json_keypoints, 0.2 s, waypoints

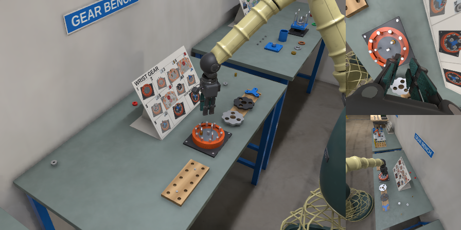R 683 -192 134, 0 1 -100, 49 -87 -1, 24. Base. Camera 569 972 1019, 18 -76 -62, -98 -22 -1
{"arm": {"points": [682.5, -193.3, 253.6, 671.9, -173.1, 133.8, 693.6, -211.9, 133.5]}, "base": [0.0, 0.0, 0.000]}

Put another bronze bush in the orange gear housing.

{"arm": {"points": [673.5, -238.8, 250.4, 663.8, -218.9, 130.4, 682.1, -259.4, 130.4]}}
